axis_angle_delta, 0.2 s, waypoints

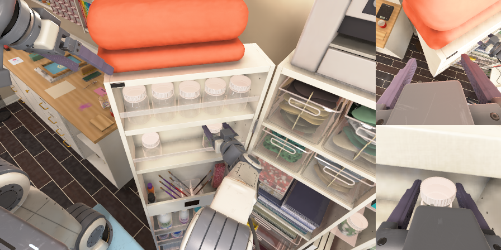R 781 85 113, 56 78 -28, 81 -58 0, 60. L 481 231 428, 60 13 -79, 36 -93 11, 80. Camera 301 -180 680, 54 43 -73, 64 -77 2

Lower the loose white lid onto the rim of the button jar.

right position: 0.0 0.0 -0.1; gripper: 5.4
left position: 0.0 -0.1 0.0; rotation: -0.57 -0.37 -0.74 0.1
